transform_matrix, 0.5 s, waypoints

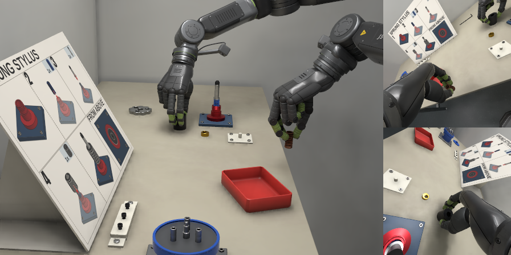R 608 -147 29, 0 1 -100, 42 91 0, 26, tips 15 25 124, 23 65 125, 6 67 125, -9 41 58, -21 40 52. L 413 142 91, 0 0 -100, -100 0 0, 8, tips 15 -34 124, 24 -56 125, 6 -58 125, -10 -43 56, -22 -42 51. Base. Camera 730 1066 427, -12 -94 -33, -99 11 3
right matrix: -0.907 0.421 -0.002 0.608 0.421 0.907 0.006 -0.147 0.005 0.004 -1.000 0.029; gripper: 0.026; thumb: 0.015 0.025 0.124; index: 0.023 0.065 0.125; middle: 0.006 0.067 0.125; ring: -0.009 0.041 0.058; little: -0.021 0.040 0.052
left matrix: -0.003 -1.000 0.000 0.413 -1.000 0.003 0.003 0.142 -0.003 0.000 -1.000 0.091; gripper: 0.008; thumb: 0.015 -0.034 0.124; index: 0.024 -0.056 0.125; middle: 0.006 -0.058 0.125; ring: -0.010 -0.043 0.056; little: -0.022 -0.042 0.051
base: 0.000 0.000 0.000

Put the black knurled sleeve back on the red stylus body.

right matrix: -0.928 0.372 0.003 0.609 0.372 0.928 0.005 -0.147 -0.001 0.006 -1.000 0.067; gripper: 0.011; thumb: 0.016 0.042 0.120; index: 0.023 0.058 0.123; middle: 0.006 0.058 0.122; ring: -0.010 0.042 0.056; little: -0.021 0.042 0.051
left gripper: 0.000; thumb: 0.016 -0.042 0.122; index: 0.024 -0.054 0.125; middle: 0.006 -0.054 0.123; ring: -0.010 -0.043 0.057
